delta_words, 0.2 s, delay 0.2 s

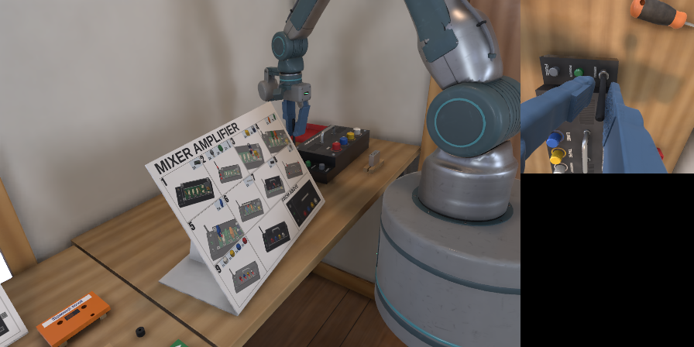R 73 346 1002, 0 100 0, -64 0 77, 17. Base. Camera 1282, -3 43 90, 100 7 0

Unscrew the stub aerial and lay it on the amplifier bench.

R right 5 away 1 cw 47 B500500500
